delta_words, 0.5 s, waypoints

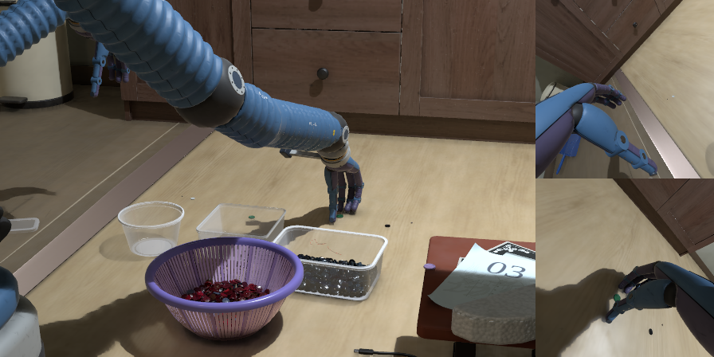R 136 763 1846, -1 100 -3, 44 3 90, 51, tips 15 14 144, 23 79 142, 6 80 142, -10 81 137. L -357 469 1885, 0 100 0, -28 -1 -96, 116, tips 15 27 139, 23 -111 142, 6 -111 142, -11 -112 137. Camera 781, -1 35 94, 100 2 0

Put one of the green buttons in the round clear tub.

R right 1 down 5 away 1 open 1t500500500i500500500m500500500r500500500 L right 0
